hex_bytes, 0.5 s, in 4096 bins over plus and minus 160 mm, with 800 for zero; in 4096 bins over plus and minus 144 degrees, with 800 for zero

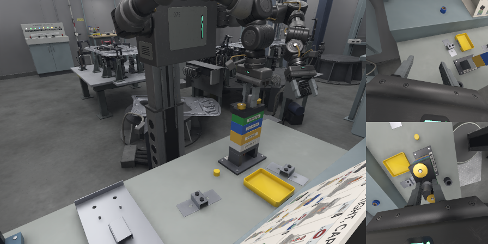R 223 281 703, 0 100 0, -48 0 88, 27. L 498 310 854, 9 70 -71, -99 0 -13, 66. Base. Camera 528, -1 45 89, 100 2 0

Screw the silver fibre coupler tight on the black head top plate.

8018067FC802803979DD8800800800800800800667800800800
